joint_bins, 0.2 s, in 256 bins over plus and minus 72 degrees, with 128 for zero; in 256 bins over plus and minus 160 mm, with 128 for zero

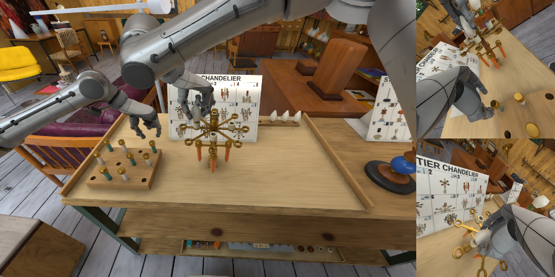R joints 127 24 -96 103 107 -97 152, 553 60 1062, 0 0 -100, 53 -85 0, 28, tips 15 28 134, 27 75 136, 7 70 134, -11 47 60. L joints 49 68 -34 116 101 -71 -22, 582 246 938, 0 0 -100, -26 97 0, 21, tips 14 -25 135, 16 -78 136, 7 -47 80, -11 -44 71. Torso joints 630. Base. Camera 139 7 1335, 74 3 -67, 4 -100 0

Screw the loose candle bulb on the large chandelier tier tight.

128 128 128 128 128 128 128 72 128 126 128 128 129 128 128 129 128 128 128 128 128 128 128 128 128 128 128 52 128 128 128 128 128 128 128 128 128 128 128 128 128 128 128 128
